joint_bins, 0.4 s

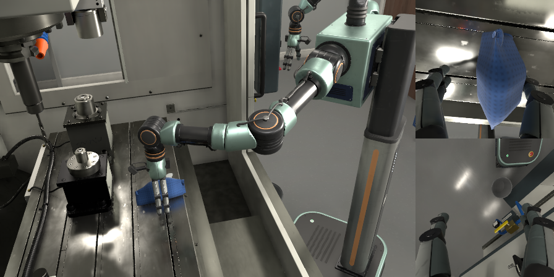R joints -23 136 122 -61 47 120, 410 -361 999, 0 0 -100, 0 100 0, 126, tips 0 -75 146, 12 74 147, -12 74 147. L joints 6 75 68 -108 88 -62, 401 697 920, 2 3 -100, 76 -65 0, 125, tips 0 72 146, 12 -70 146, -12 -70 147. Torso joints 690. Camera -271 1345 1693, 50 -69 -53, -83 -56 -5

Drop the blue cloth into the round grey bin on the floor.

128 128 128 128 128 128 255 128 128 128 128 128 128 128 128 128 150 118 131 114 150 133 252 128 128 128 128 128 128 128 128 128 128
